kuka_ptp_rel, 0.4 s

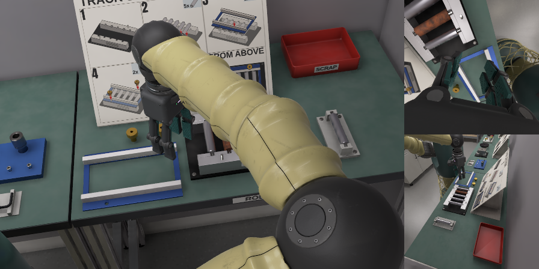R joints 131 26 71 117 124 76 -27, 550 39 954, -1 0 -100, -95 -30 1, 51. Torso joints 430. Camera 219 -543 1700, 38 55 -74, 77 -63 -7

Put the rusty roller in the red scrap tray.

PTP_REL {A1 0.73, A2 -0.84, A3 -3.16, A4 -4.04, A5 0.94, A6 -0.79, A7 9.91}
GRIP(51.2)
